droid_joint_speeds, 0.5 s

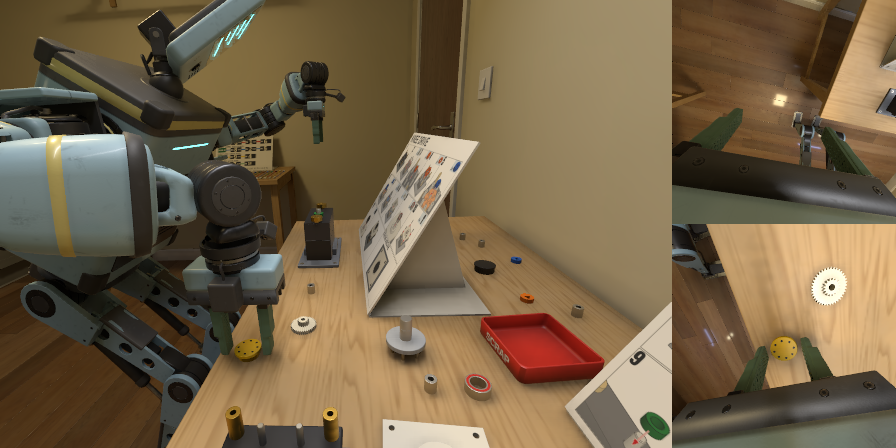R joints 124 81 -100 119 -94 82 -51, 418 -411 20, 0 0 -100, 100 -1 0, 46. L joints 135 66 -72 109 105 -115 47, 448 363 248, 0 0 -100, 0 -100 0, 110. Torso joints 304. Base. Camera 570 -757 297, -6 95 -30, 100 5 -5

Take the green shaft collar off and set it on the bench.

[0.12, 0.02, 0.16, 0.03, 0.15, 0.23, 0.00, 0.58, 0.00, 0.00, 0.00, 0.00, 0.00, 0.00, 0.00, 0.00, 0.000, 0.000, 0.000, 0.000]
